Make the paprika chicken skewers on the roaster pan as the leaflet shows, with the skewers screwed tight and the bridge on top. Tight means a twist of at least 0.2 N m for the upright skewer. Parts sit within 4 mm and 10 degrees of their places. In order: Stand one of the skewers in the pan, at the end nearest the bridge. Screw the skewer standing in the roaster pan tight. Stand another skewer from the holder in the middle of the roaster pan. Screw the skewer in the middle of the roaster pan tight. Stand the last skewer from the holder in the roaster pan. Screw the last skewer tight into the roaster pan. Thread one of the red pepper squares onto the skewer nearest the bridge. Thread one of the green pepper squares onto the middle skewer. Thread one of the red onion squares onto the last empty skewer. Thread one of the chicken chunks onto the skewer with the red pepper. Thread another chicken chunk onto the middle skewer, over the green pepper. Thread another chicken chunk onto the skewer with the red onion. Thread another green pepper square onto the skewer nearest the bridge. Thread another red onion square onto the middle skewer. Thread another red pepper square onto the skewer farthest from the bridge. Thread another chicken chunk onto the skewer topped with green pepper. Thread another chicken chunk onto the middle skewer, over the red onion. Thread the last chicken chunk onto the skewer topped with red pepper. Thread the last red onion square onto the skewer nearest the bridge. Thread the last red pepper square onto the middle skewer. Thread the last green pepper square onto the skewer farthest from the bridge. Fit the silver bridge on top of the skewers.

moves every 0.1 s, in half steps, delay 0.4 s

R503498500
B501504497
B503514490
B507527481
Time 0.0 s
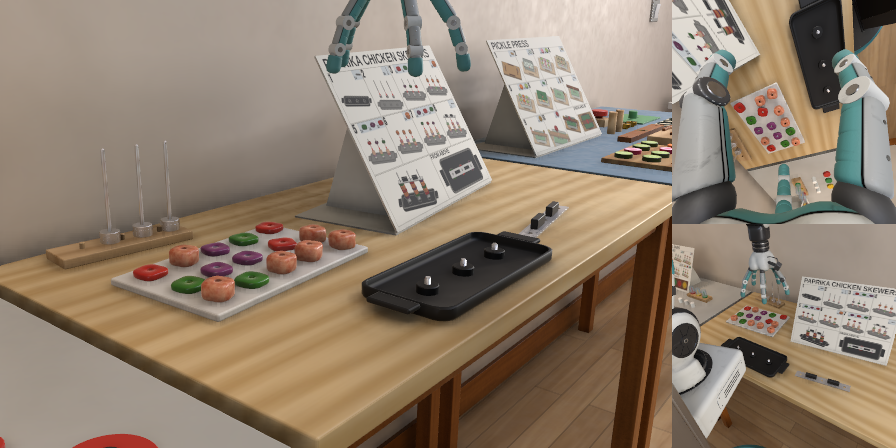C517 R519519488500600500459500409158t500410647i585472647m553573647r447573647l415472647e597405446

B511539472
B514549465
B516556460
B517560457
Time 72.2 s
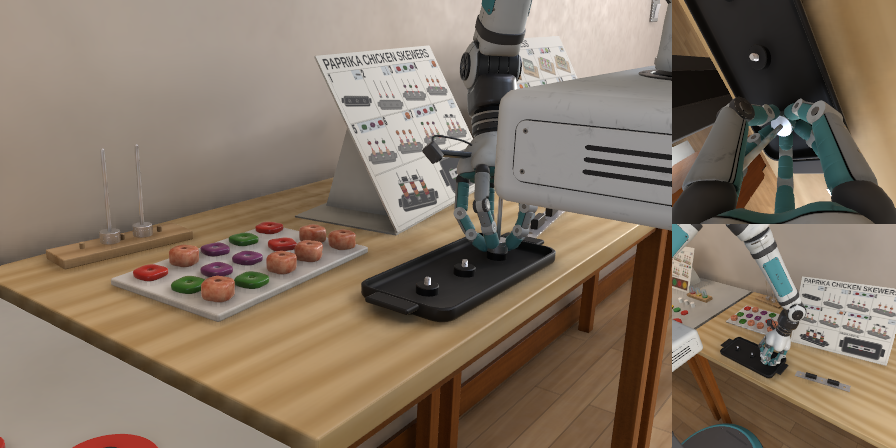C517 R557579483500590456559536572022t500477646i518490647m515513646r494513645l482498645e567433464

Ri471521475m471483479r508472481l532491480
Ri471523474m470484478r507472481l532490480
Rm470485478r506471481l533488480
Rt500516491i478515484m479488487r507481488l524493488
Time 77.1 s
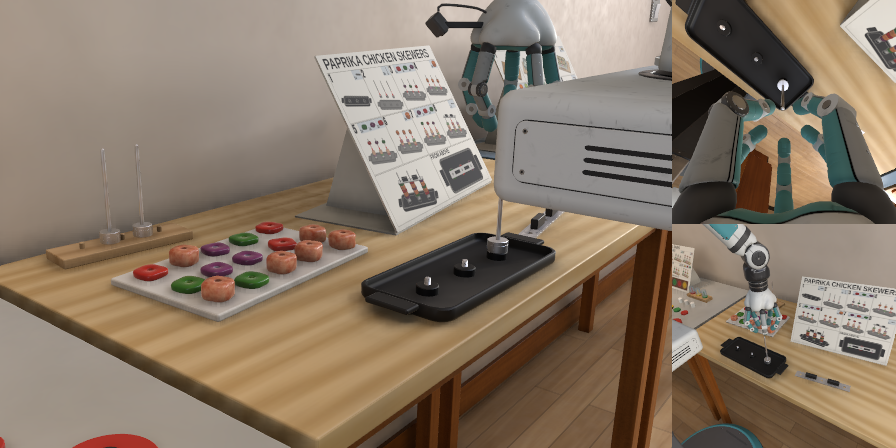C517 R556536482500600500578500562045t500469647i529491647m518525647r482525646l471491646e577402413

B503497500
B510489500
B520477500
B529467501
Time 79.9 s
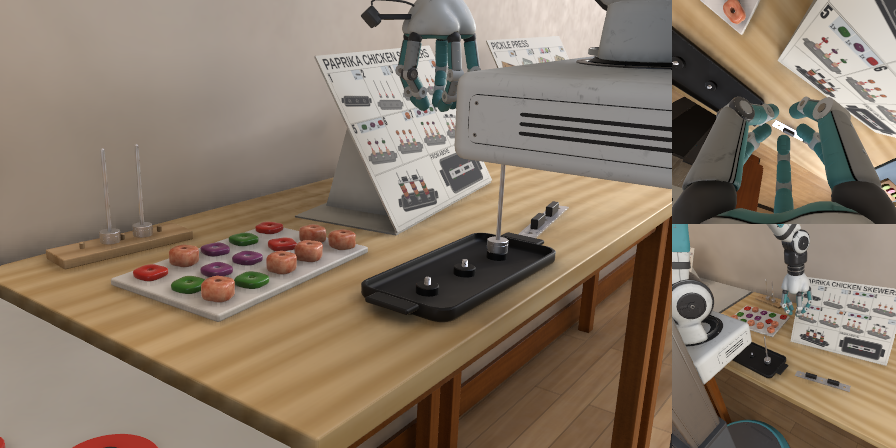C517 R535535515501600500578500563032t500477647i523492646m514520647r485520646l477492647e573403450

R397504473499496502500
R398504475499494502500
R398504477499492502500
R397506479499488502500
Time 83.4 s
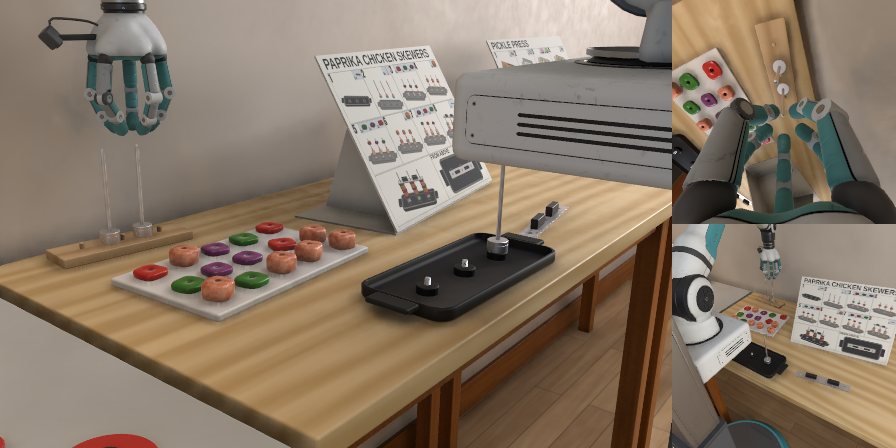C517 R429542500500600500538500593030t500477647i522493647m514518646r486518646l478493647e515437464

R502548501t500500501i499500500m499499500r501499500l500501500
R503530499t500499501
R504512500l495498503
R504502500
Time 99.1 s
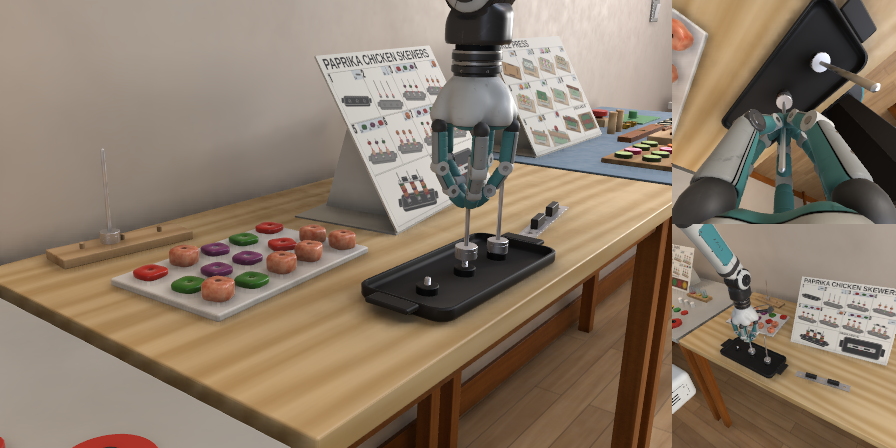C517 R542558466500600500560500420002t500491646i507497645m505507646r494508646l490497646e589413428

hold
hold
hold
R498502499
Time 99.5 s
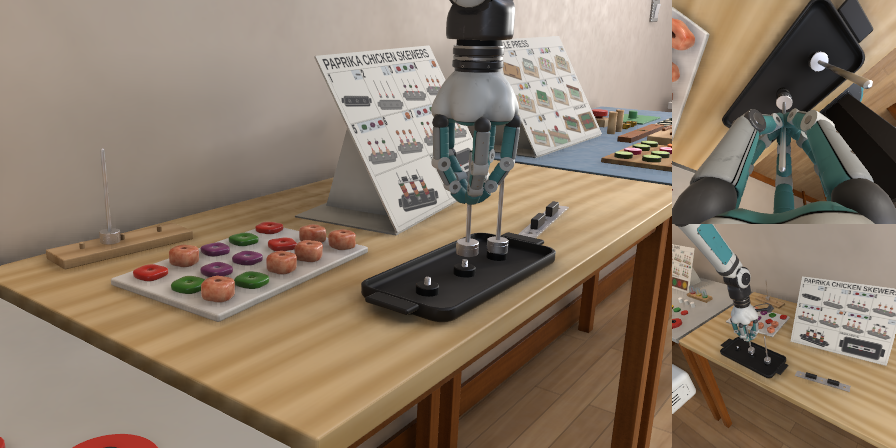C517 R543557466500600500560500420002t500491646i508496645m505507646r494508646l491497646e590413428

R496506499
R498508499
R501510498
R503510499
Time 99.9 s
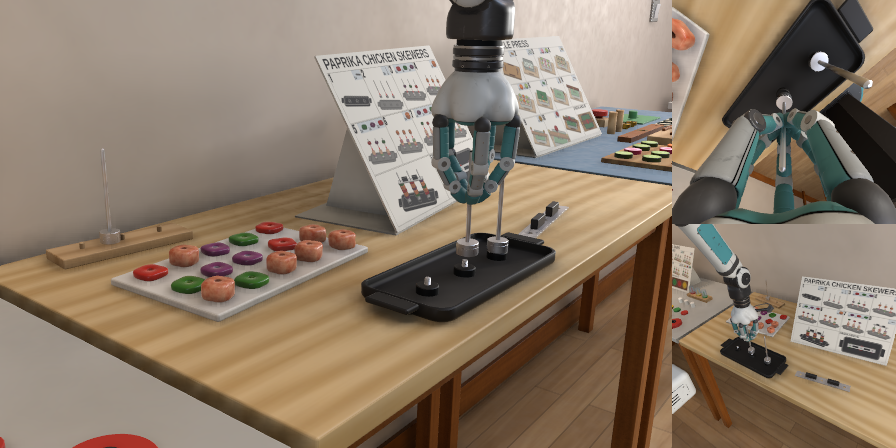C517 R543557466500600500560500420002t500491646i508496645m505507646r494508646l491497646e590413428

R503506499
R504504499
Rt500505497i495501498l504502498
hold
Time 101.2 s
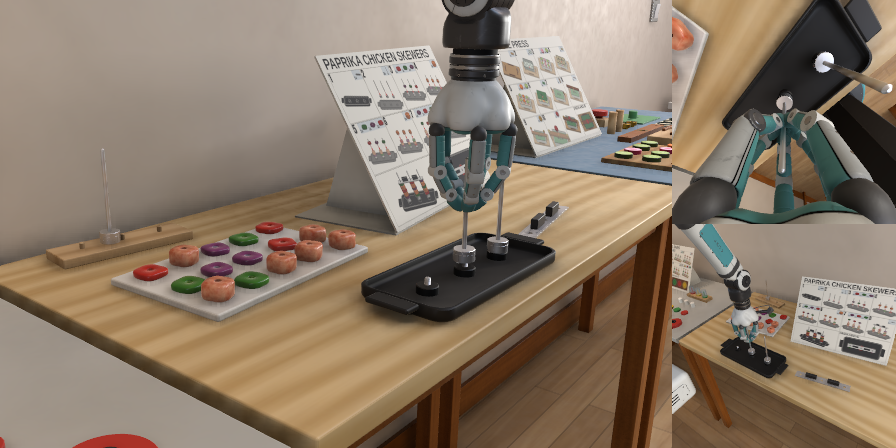C517 R542560466500600500560500420002t500491646i508497646m505507646r494508646l491497646e588414429

hold
Ri493500497
Rt500506497m496496497
hold
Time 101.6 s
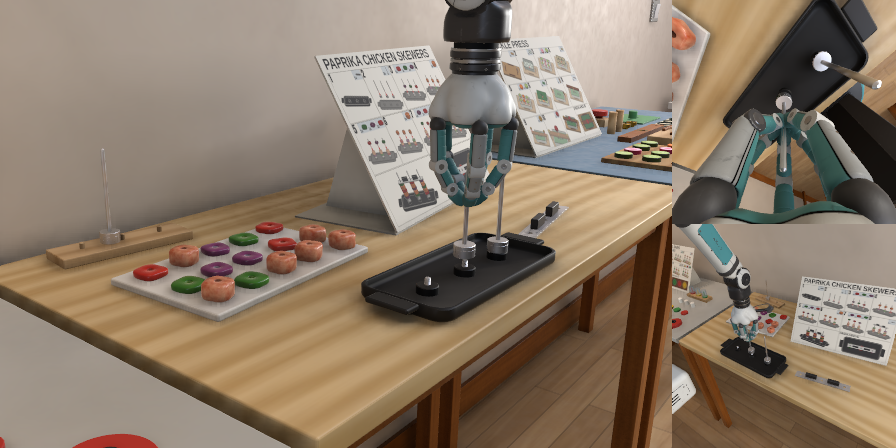C517 R542558465500600500560500420002t500491646i508496645m505507646r495508646l491497646e589413428

Ri494503496l505501497
hold
Rt500505497i495503497m497497498l504501498
Ri496502498r503495497
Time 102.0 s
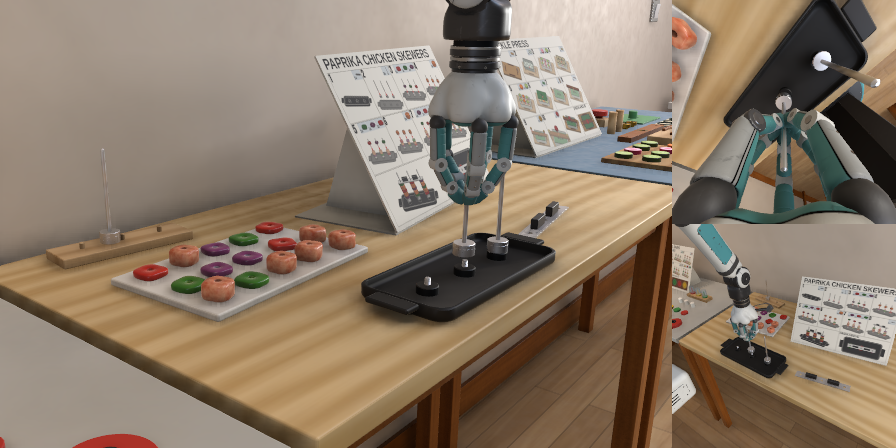C517 R542558465500600500560500420002t500491646i508496646m505507646r495508646l491497646e589413428

hold
Rt500504498m497497498l504501498
R504502499i496501498l503501498
R506506500r503495497
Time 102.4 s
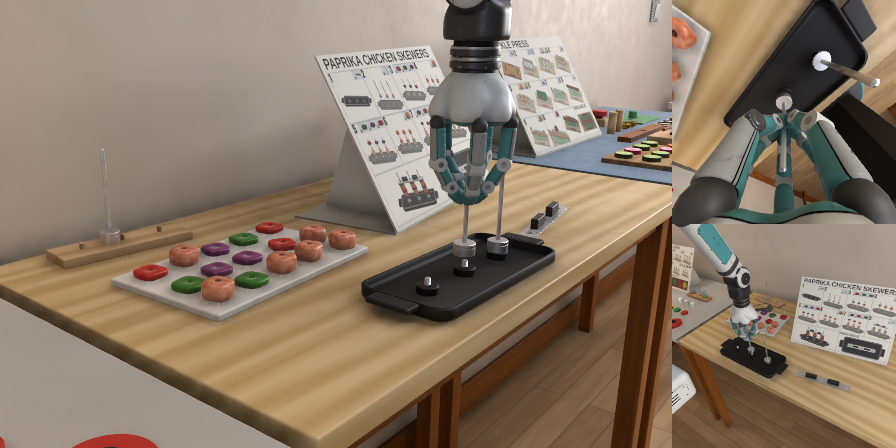C517 R542558465500600500560500420002t500492646i508497645m505507646r494508646l491497646e589413428

R506510500m498498498
R504510499t500503498r503496497l503501499
R503508499
R502506501i497501498
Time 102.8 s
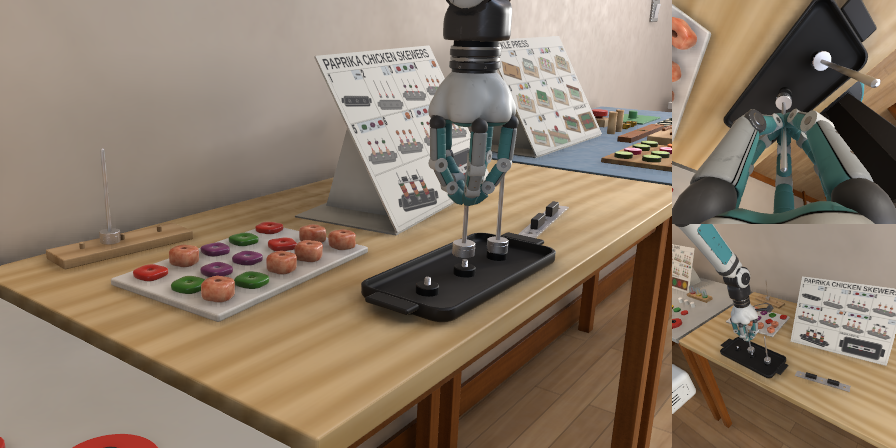C517 R542558465500600500560500420003t500491646i508497646m505508646r494508646l491497646e589413428

Ri496501498r503495497l503501498
Rt500504498m497497498r504494497l504502498
Rt500505498i494501497r504494496l505502497
Rm496496498r504493496
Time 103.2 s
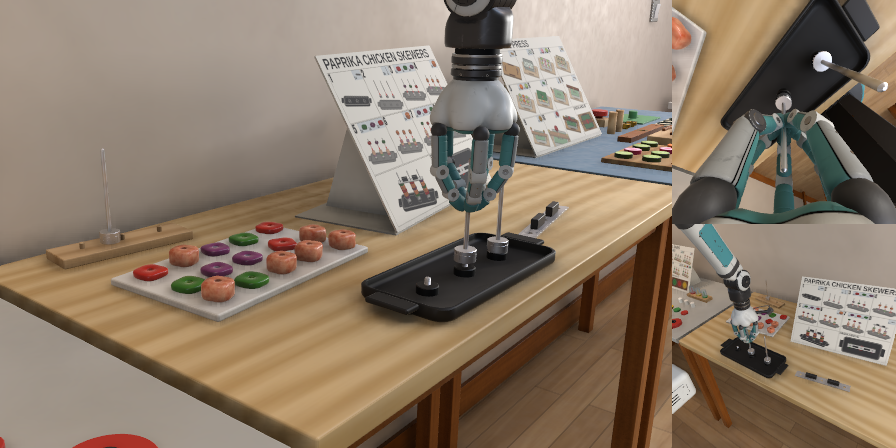C517 R542560465500600500560500420003t500491646i508497646m505508646r494508646l490497646e588414429

Rt500505497r504494496
Rm497497498
Rt500504498i495501498m498498498r503495497l503502498
Rt500503498i496500498r503496497
Rr503495497
R504498499
R504490499t500504498i495501497l504502498
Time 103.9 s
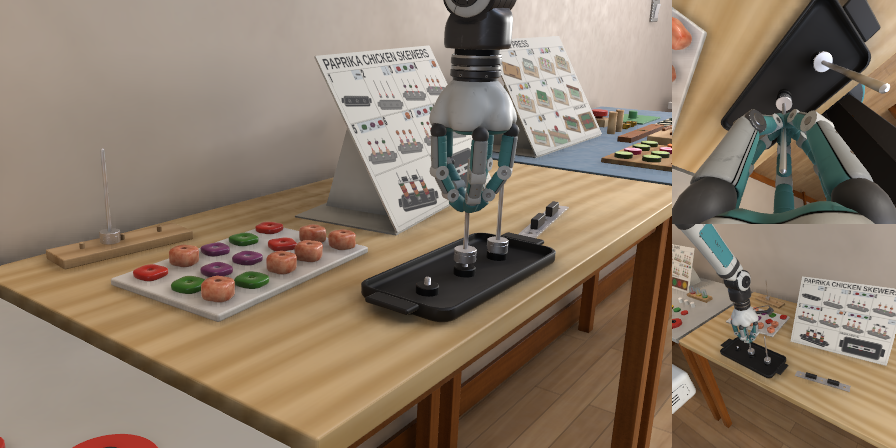C517 R542560465500600500560500420002t500492646i508497646m505508646r494508646l490498646e588414429

R503486499t500505497i493501496m496496497r504493496l506502497
R503484499t500506497
hold
Rt500505497
Rl505502497
Rr504494496
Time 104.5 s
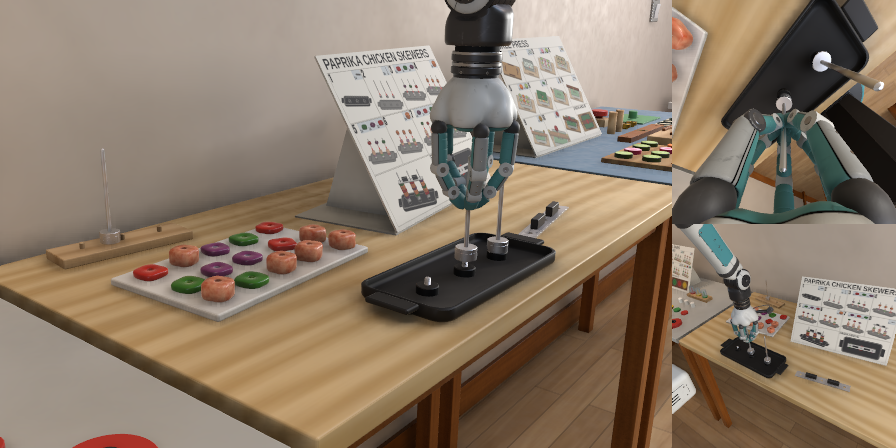C517 R542559465500600500560500420003t500491645i508497646m505508646r494508646l490498646e589413428

Ri494501497m497497498
hold
Rm497496498
hold
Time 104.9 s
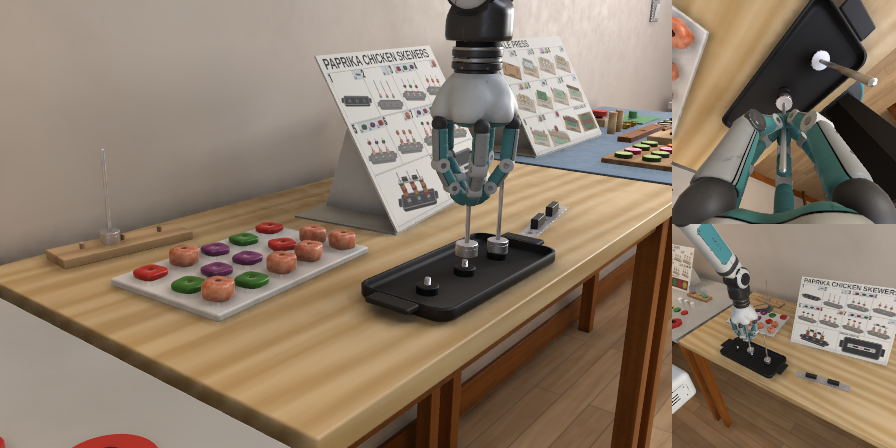C517 R542558465500600500560500420002t500492645i508497646m505508646r494508646l491498646e590413428

hold
R503502503
R502506505
R503510503
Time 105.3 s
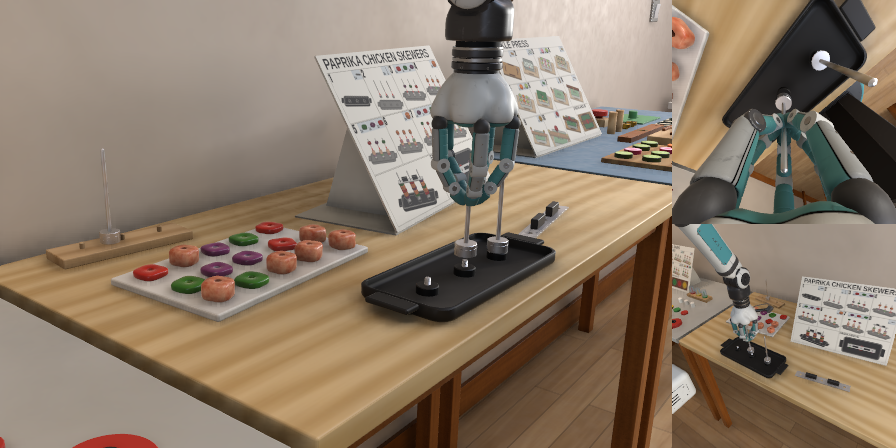C517 R542558465500600500560500420002t500492645i508497646m505508646r494508646l491498646e590413428

R504510501
R504508499
R502506501t500504498m497497497l504502497
hold
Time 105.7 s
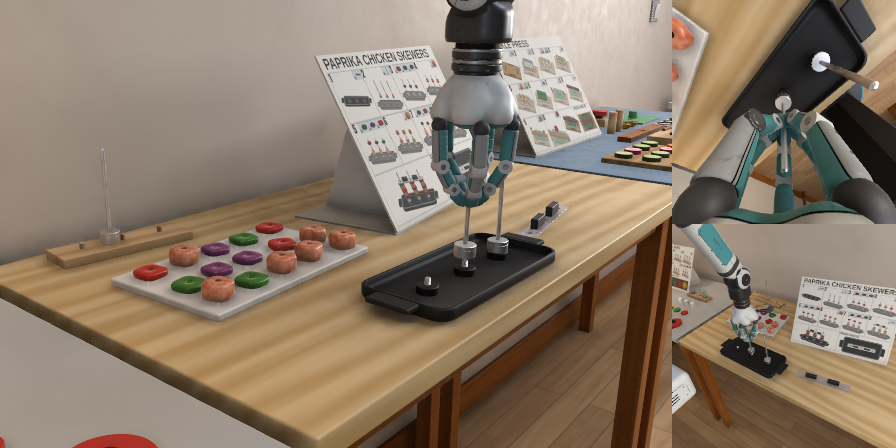C517 R542559466500600500560500420002t500492645i508497646m505508646r494508646l491498646e589413429

hold
hold
hold
Ri493501496l505502498
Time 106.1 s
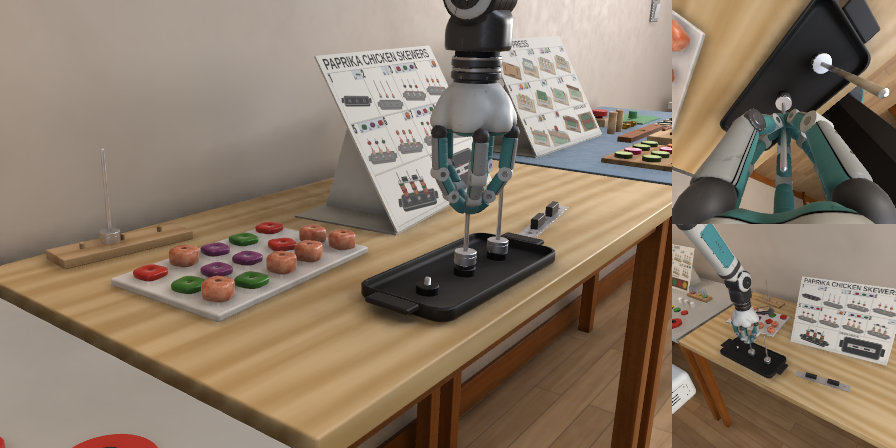C517 R542561466500600500560500420002t500491645i508497646m505507646r494508646l491498646e588414430

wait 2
R503500499499542502500
R504500499499586502500
R504500499500606500500
R504500499500606500500t500504498i495502497l505501497
R504500499500606500500m496498498l505500497
R504498499500606500500l506499497
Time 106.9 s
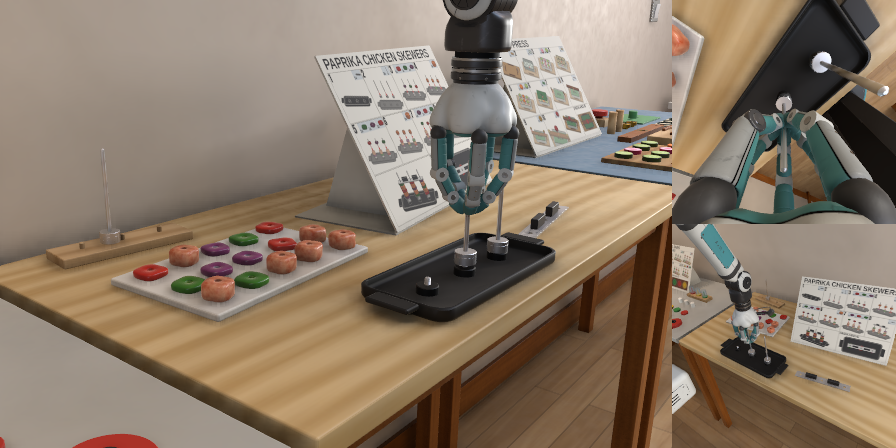C517 R542561466500600500551500414002t500491646i508497646m505508646r495508646l491498646e588414430

R504498501500606500500r501493497
R504500501500606500500m496499499l506498497
R504500501497606501500t500503498m496496497r500493497
R504498501497606501500i495502497l505497498
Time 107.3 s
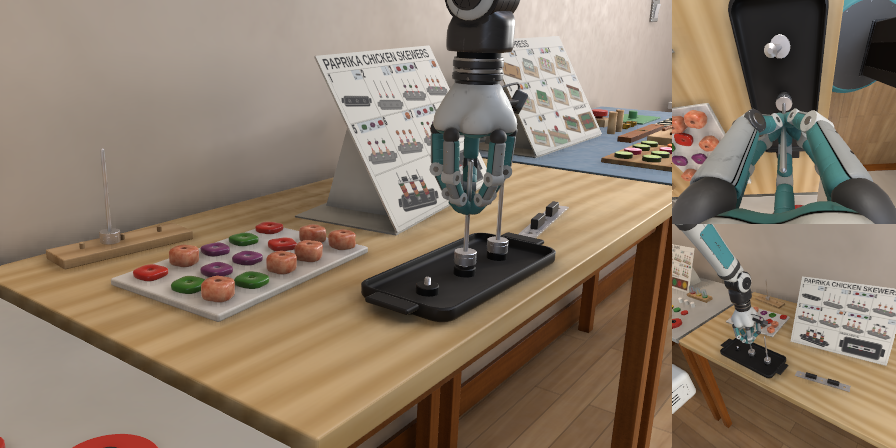C517 R543561466500600500475500403002t500491646i508497646m506507645r496509646l490499646e588414430

R504500501500608500500m497497497r499493497
R504500501500606500500t500504498i495503497l505496498
R504498501500606500500i495504496m495497497r499492497l506497497
R506498502500606500500t500505498i493503496r500491496l507499496
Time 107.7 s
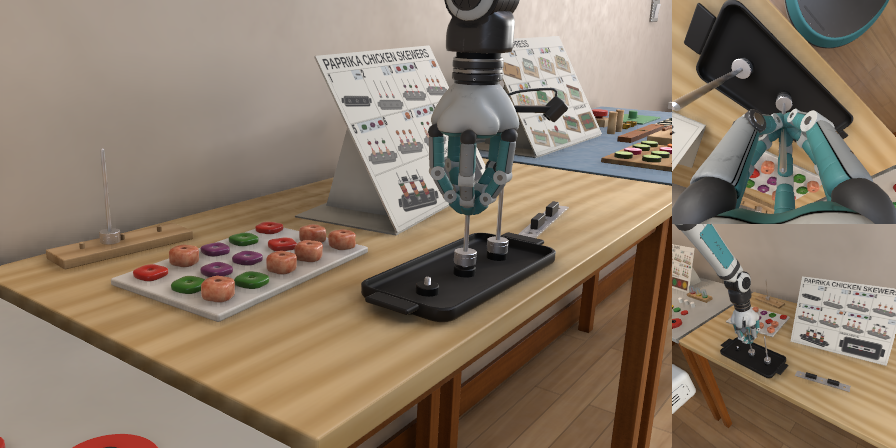C517 R542561466500600500414500449002t500491646i508497646m506507646r496509646l490500646e588414430

R504500501500606500500m494496497l507501497
R504500501499606502500i494503496r500491496l507502496
R504498501499606502500t500503498i495503497r499492497l506502497
R506498502498608499500i496503497m495498497r498493497l504502497
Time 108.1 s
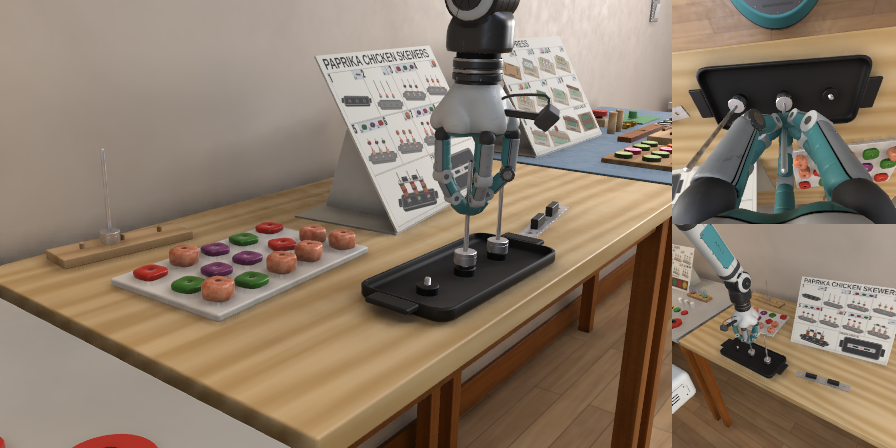C517 R543561466500600500403500526003t500491646i508497646m507507645r496509646l491497646e588414430

R504500501498608499500i496503498m495498498r498494498l504501498
R504500501500606500500t500502499i496503498m494499498r500496498l503500498
R504498501500606500500t500503498i495504497m493498497r504496497l504501497
R504498501500606500500m492498496l505502497
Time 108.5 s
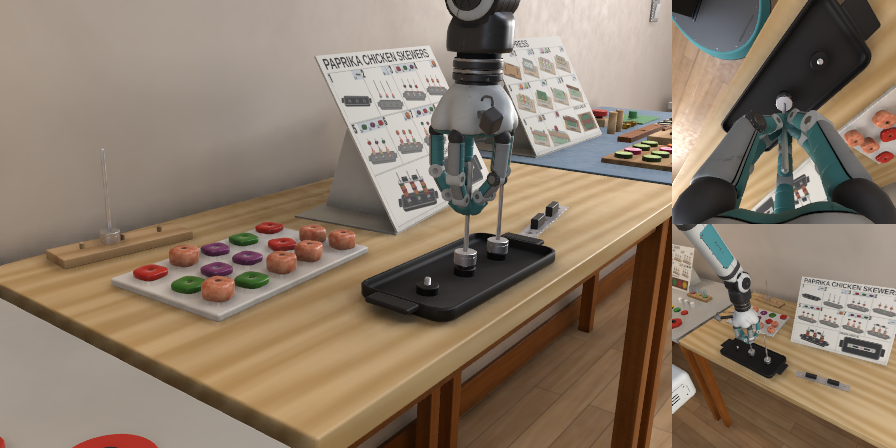C517 R542561466500600500450500587002t500492646i508497646m507506646r496509646l492497646e588414430

R506500502500606500500m492498497l504501498
R506500502500606500500i494505496m492498496r503495497l505500498
R504498501500606500500t500505498i493507495m491497496r503494497l506501497
R504498501500606500500l506501497
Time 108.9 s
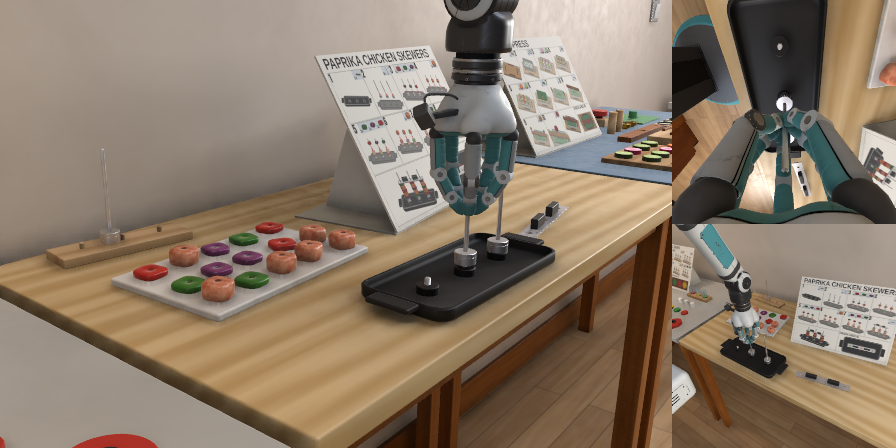C517 R542561466500600500527500596003t500491646i509496646m508506646r494507646l492497645e588414430

R506500502502606501500m492497496r502494497l506500497
R506500502500606500500t500504498i495507496r502495497l505500497
R504498501500606500500t500504498i496506497m495498498r501496498l505499498
R504500501500580500500t500503498i497505497m496499498r501497498l504499498
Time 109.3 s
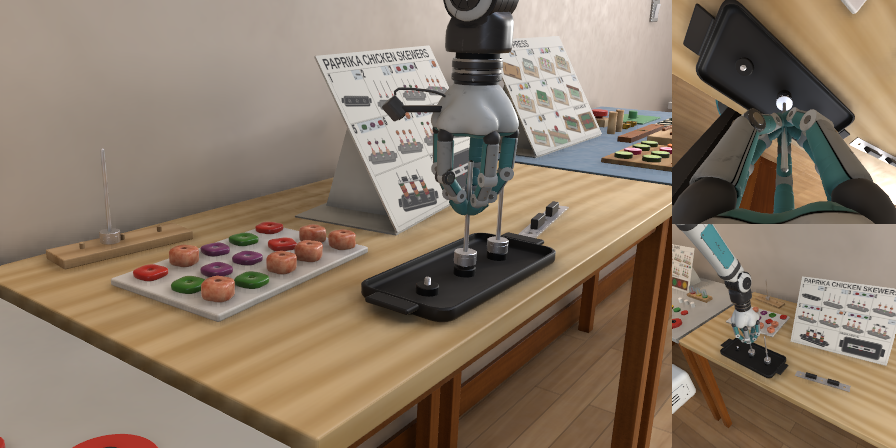C517 R542561466500600500587500549002t500491646i508495646m507506645r495507645l492497645e588414430

R504500499500538500500i497504498m497499499r500497499l504499498
Ri497502498m498499499r500498499
Rm499497498r501498499
Ri496502497l504500498
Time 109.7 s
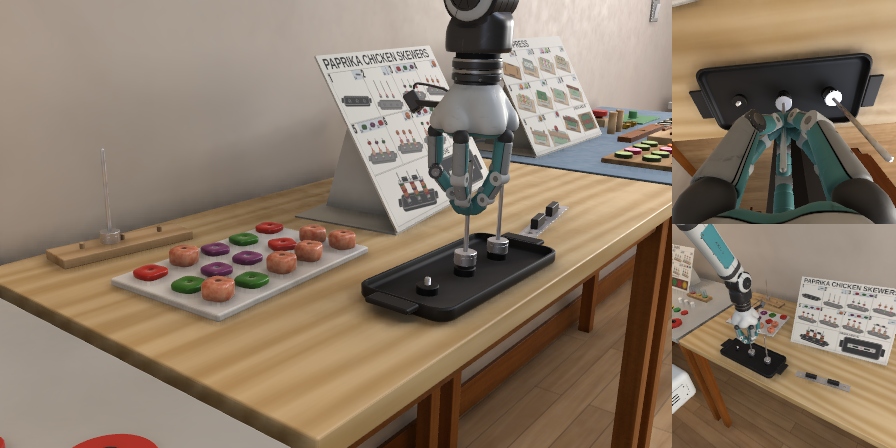C517 R542561466500600500596500473002t500491647i509497646m505507645r494507646l491497646e588414430

Rt500502499i498501499m500498499r501499499l502500499
R504498501t500499500i500501500m500501500r499500500l499500500
Ri501500500
Rt500499500m500501500r499501500
Rt500499500i501500500m501501500l499500500
Rt500499500i502500500m501502500r499501500
Rt500494500i505498500m503504500r497504500l496499500
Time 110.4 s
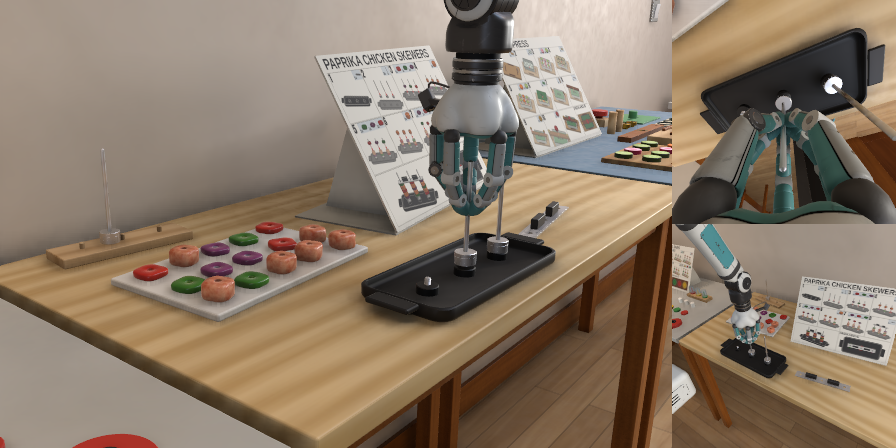C517 R543561466500600500590500457005t500489647i510498646m505509646r493507646l490497646e588414430

Rt500492500i507497500m505506501r496507500l493498500
hold
Ri505498500m504504500
Rm502502500
Rm502501500
Rr500501500l499500500
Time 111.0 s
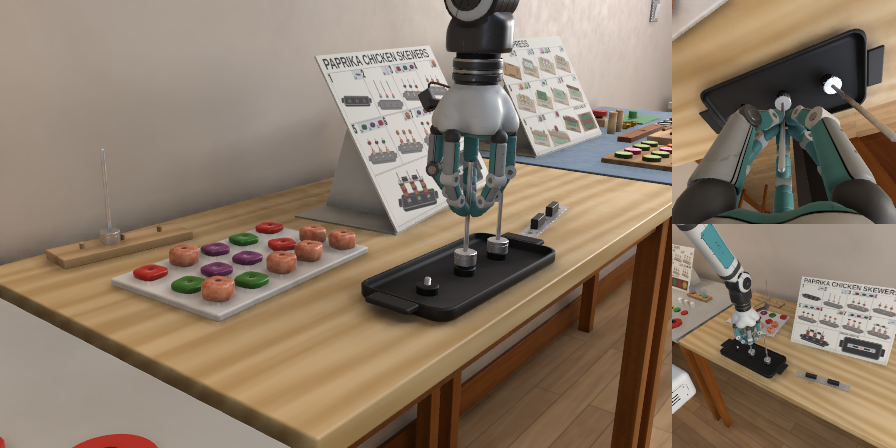C517 R543561466500600500590500457015t500483647i514496646m508513646r490511646l486495646e588414430

hold
R504498501500472500500
R504496501500430500500
R502496501500404500500
R503498499499398502500
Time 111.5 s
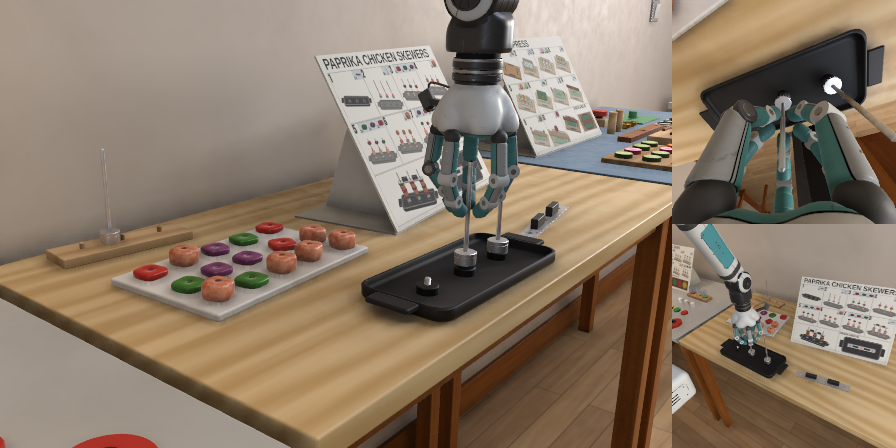C517 R543561466500600500590500457024t500480647i519494646m512516646r488516646l481494647e588414430

R503498499499396502500
R502498501502396501500
R502498501502396501500
R503498499500396500500
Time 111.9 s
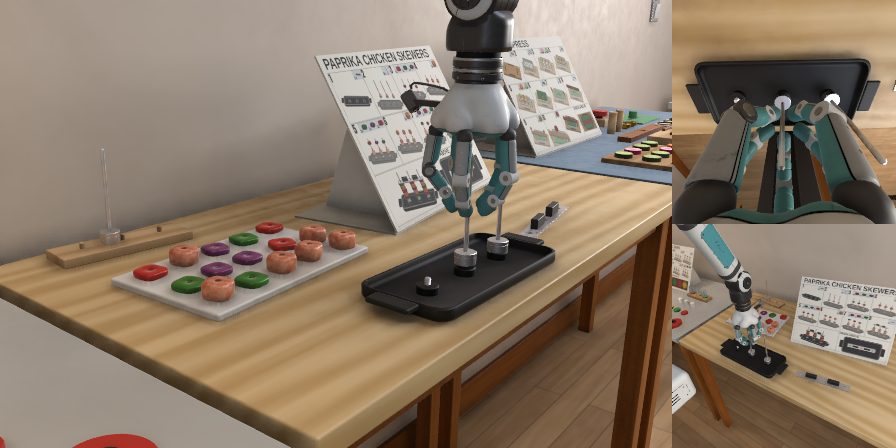C517 R543561466500600500600500499025t500480647i519494646m512516646r488516646l481494647e588414430

R504496501500396500500
R504496501500396500500
R502498501500396500500
R503498499500396500500
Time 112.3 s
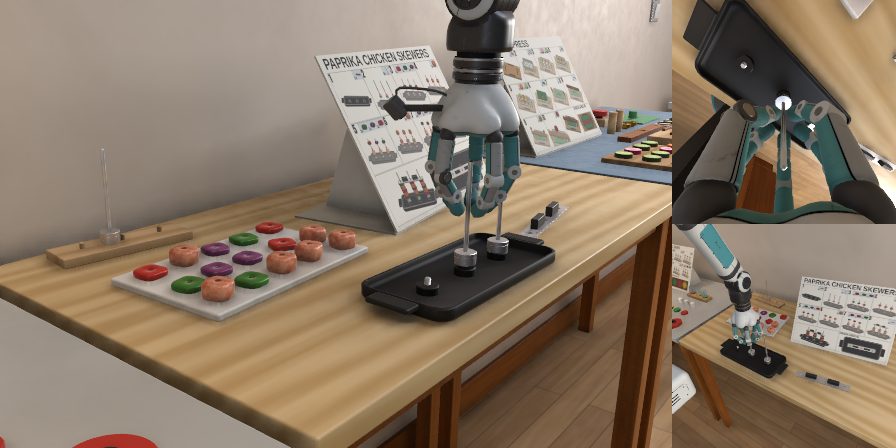C517 R543561466500600500572500569025t500480647i519494646m512516646r488516646l481494647e588414430

R503498499500396500500
R502498501500396500500
R502498501500396500500
R502498501500396500500
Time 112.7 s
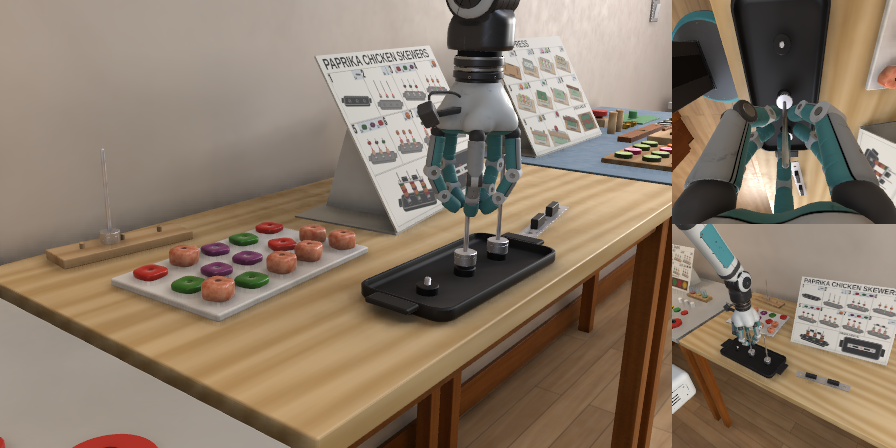C517 R543560466500600500503500600025t500480647i519494646m512516646r488516646l481494647e588414430

R502498501500396500500
R504498501502394501500
R504498499502394501500
R503498499500396500500
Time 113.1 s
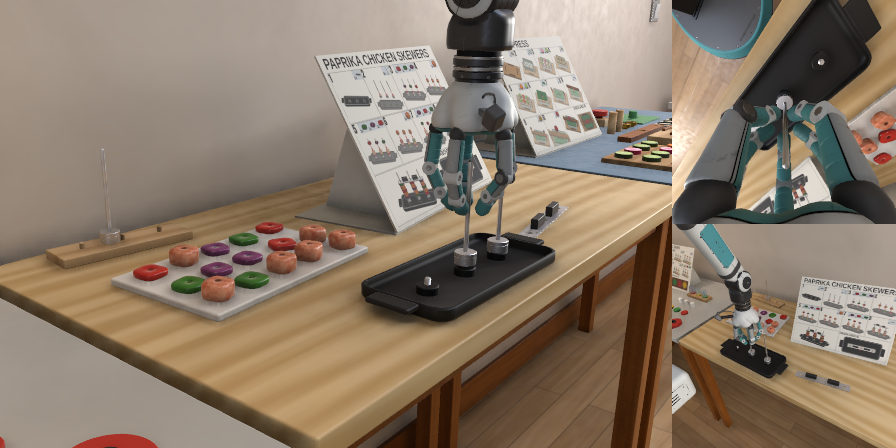C517 R543560466500600500426500567025t500480647i519494646m512516646r488516646l481494647e588414430

R503498499500396500500
R502498501500396500500
R502498501500396500500
R502498501500396500500
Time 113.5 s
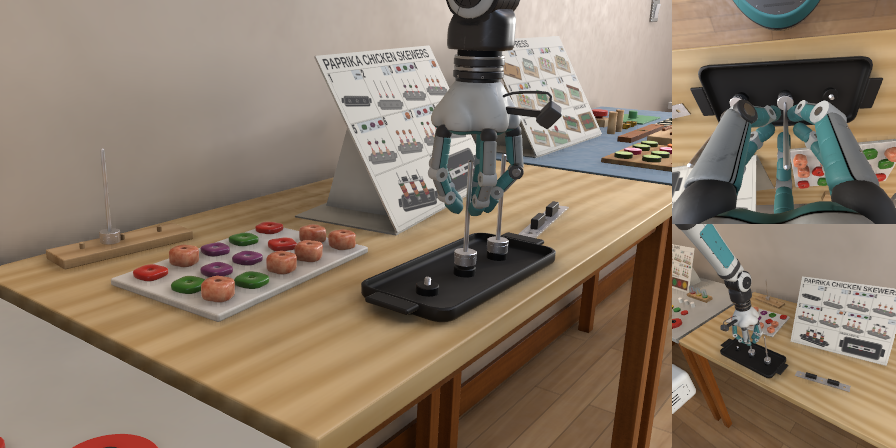C517 R543560466500600500400500505025t500480647i519494646m512516646r488516646l481494647e588414429

R503498499502396501500
R503498499502396501500
R502498501500396500500
R502498501500396500500
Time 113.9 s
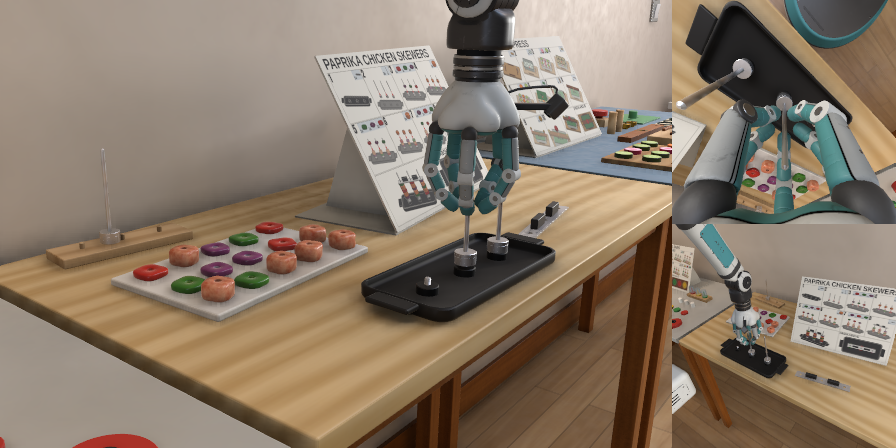C517 R543560466500600500425500433025t500480647i519494646m512516646r488516646l481494647e588414430

R504500501500396500500
R504500499500396500500t500501500l501500500
R503498499500426500500t500505500i496501500m498497500r502497500l504501500
R503498499t500506500i493502500m496494500r504494500l505502500
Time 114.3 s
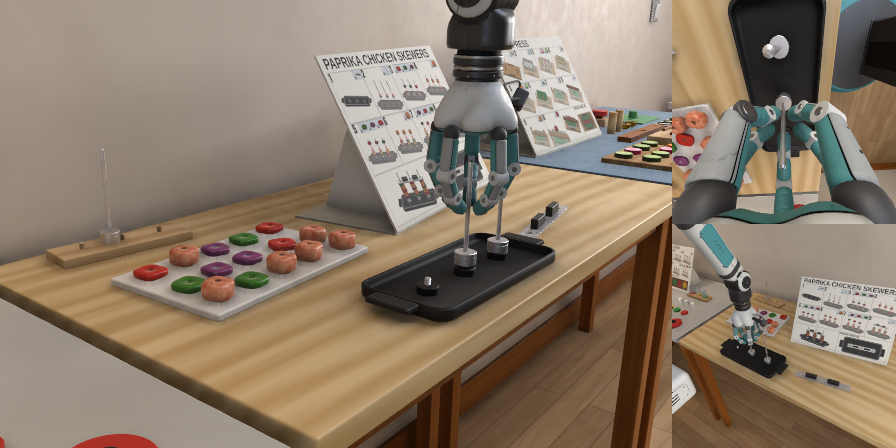C517 R543560466500600500493500400025t500480647i519494646m512516646r488516646l481494647e588414429

R502500501499494502500t500506500i491503500m494492500r506492500l505502500
Rt500506500i495501500m497496500r503496500l505502500
Ri495501500m497496500r503496500l505502500
Rt500504498i496501498m497496498r503496498l505501498
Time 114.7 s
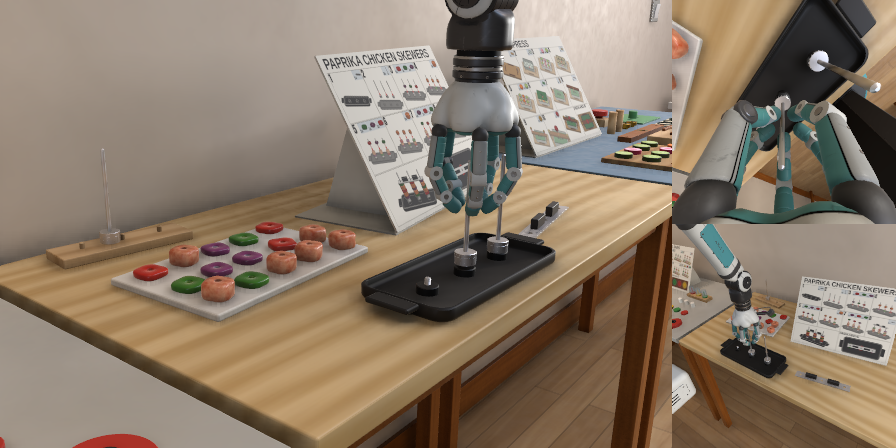C517 R543560466500600500559500419023t500481647i519494646m512516647r488516646l482494647e588414429

Rt500502499i499500499m499499499r501499499l502500499
Rt500503498i497501498m498497498r502497498l504501498
Rt500509495i488504493m493490493r508490493l512504493
Rt500502500i498500500m499498500r502499500l502501500
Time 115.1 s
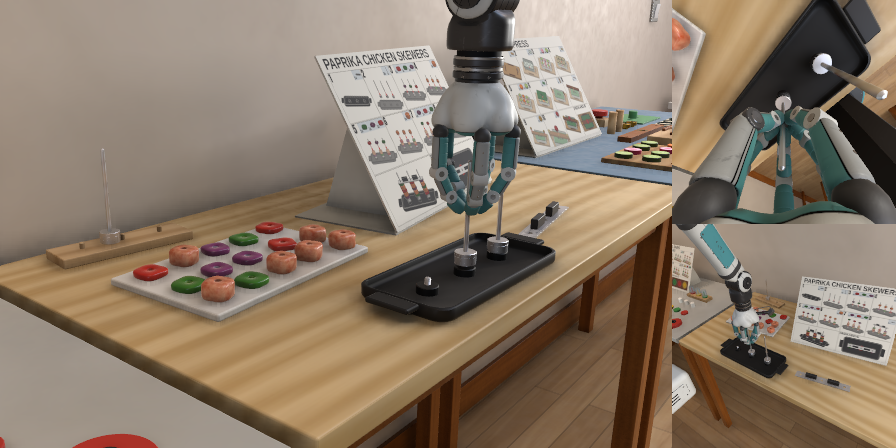C517 R543561466500600499561500421009t500488647i512496647m508510647r493510647l487496647e588414430

Rt500499500i496501500m497497500r500501500l499500500
hold
R504498499500530500500i494502501m496494502
R504500499500574500500i492503501m496493501r501500500
R502500501500598500500t500510495i485505490m491487489r509489492l513504493
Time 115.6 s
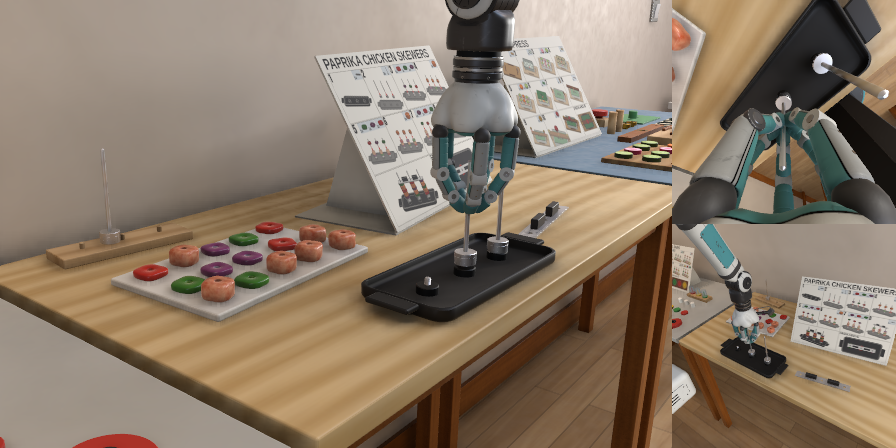C517 R542561466500600499561500421005t500490647i511497647m506509647r493508647l490497646e588414430

R502498501500604500500t500519489i473509477m483476475r516479483l525508483
R502498501500604500500t500524483i467511466m480471465r520474474l532510474
R502496501500604500500t500521485i470510471m481473469
R504494501500604500500i471510473m480473471l529507476
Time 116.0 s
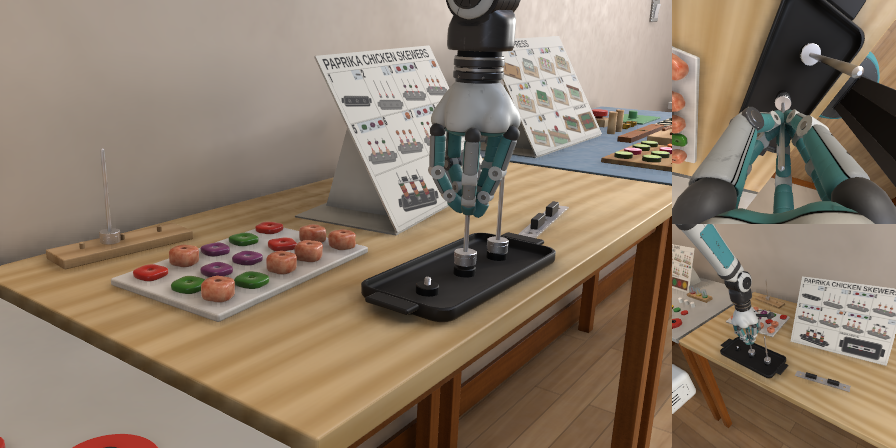C517 R543561466500600500530500405007t500488647i509496651m505508651r492509647l488496646e588414430

R504494501500604500500i470510472m480474472r516474475
R504494501500604500500i469509472l529505477
R504494501500606500500l528505477
R504494501499606502500
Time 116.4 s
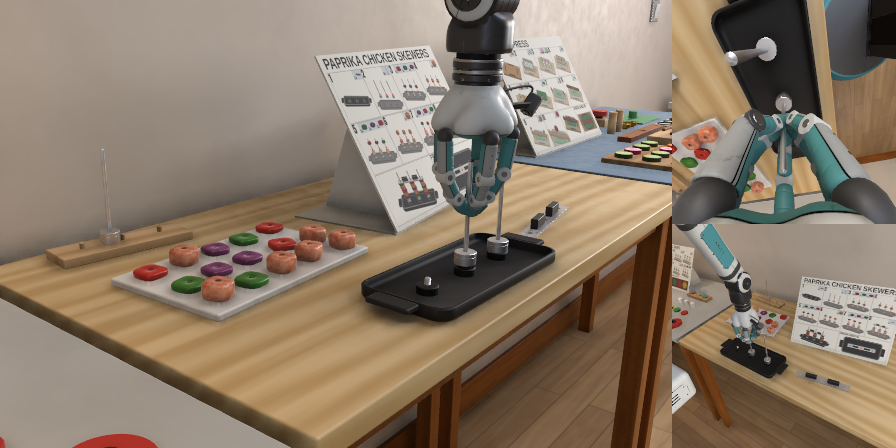C517 R543561466500600500455500411000t500492645i507498647m504506647r496508645l492500645e588414430

R504494501499604502500m480475473
R506494502500604500500i470511472m479476473l528504477
R506494502500604500500r514473475
R506494502500604500500m479476474l528503478
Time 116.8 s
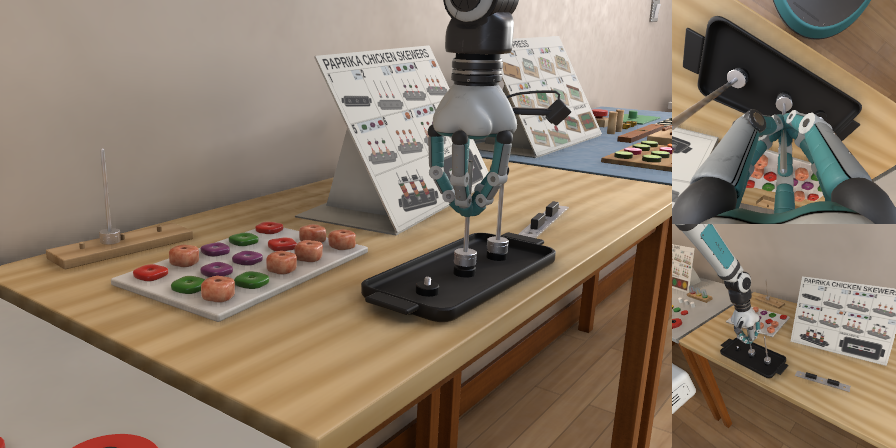C517 R542561466500600500403500478000t500493645i507498647m505506647r497508645l492500645e588414430

R506494502500606500500
R506494502500606500500
R506494502499604502500t501520485i470512472m479477475r513473476
R506494502499604502500
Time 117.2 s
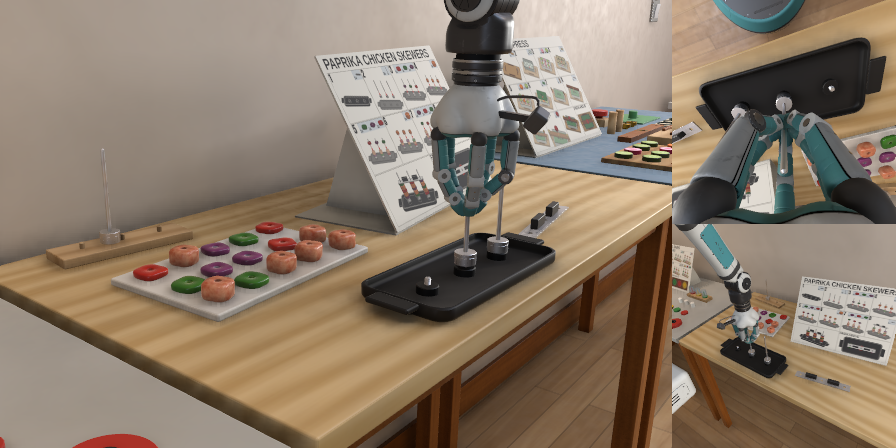C517 R542561466500600500410500543000t500493645i507498647m505506647r497508645l492500644e588414430

R506494502498606499500t501521485i470513472m478477474r512473476l528503478
R506494502498604499500
R506494502500604500500t501521484i470514472m478478475r512472476
R506494500500604500500
